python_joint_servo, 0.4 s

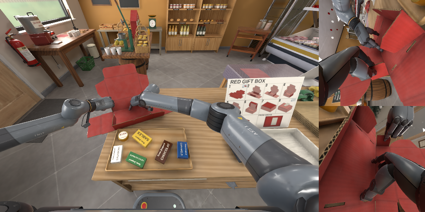R joints 70 18 -75 69 73 -38 -31, 641 148 836, 35 1 -94, 2 100 2, 72, tips 17 -12 121, 29 107 123, 6 44 75, -13 40 67. L joints 28 88 -57 102 -30 7 61, 600 308 895, 64 15 -76, -38 91 -14, 0, tips 18 -38 123, 24 -51 125, 6 -45 63, -14 -43 56. Torso joints 625. Base. Head 0 46. Camera 127 0 1382, 70 0 -72, 0 -100 0
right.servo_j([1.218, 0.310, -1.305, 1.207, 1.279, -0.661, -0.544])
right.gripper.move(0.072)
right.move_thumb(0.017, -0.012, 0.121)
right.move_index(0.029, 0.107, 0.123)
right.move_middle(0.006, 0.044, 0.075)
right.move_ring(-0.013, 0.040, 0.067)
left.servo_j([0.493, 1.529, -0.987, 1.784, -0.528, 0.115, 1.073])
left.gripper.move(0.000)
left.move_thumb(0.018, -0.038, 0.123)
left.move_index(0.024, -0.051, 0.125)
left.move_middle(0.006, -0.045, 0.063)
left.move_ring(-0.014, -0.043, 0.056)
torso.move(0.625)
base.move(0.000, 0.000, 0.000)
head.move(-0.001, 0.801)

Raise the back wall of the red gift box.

right.servo_j([1.204, 0.295, -1.309, 1.171, 1.289, -0.644, -0.562])
right.gripper.move(0.057)
right.move_thumb(0.022, -0.008, 0.122)
right.move_index(0.029, 0.105, 0.123)
left.servo_j([0.251, 1.443, -0.761, 1.823, -0.565, 0.036, 0.926])
left.move_thumb(0.026, -0.059, 0.115)
left.move_index(0.022, -0.026, 0.111)
left.move_ring(-0.013, -0.042, 0.057)
base.move(0.000, 0.000, 0.001)
